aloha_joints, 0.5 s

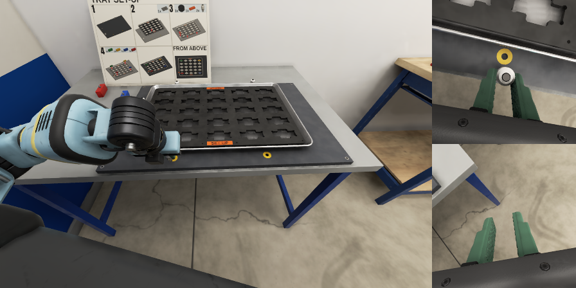R joints 25 73 25 125 -111 96 37, 436 -488 140, 48 -12 -87, -22 -98 1, 24. L joints 95 50 -66 134 -121 105 89, 451 221 65, 40 10 -91, 26 -97 1, 21. Torso joints 403. Base. Camera 192 18 431, 66 15 -73, 22 -98 0
[1.657, 0.873, -1.159, 2.335, -2.115, 1.825, 1.552, 0.19, 0.439, 1.280, 0.443, 2.177, -1.945, 1.676, 0.641, 0.22, 0.403, 0.000, 0.000, 0.000]

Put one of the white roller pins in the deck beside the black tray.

[1.649, 0.874, -1.162, 2.267, -2.138, 1.785, 1.491, 0.12, 0.438, 1.279, 0.443, 2.177, -1.946, 1.676, 0.640, 0.22, 0.403, 0.000, 0.000, 0.000]
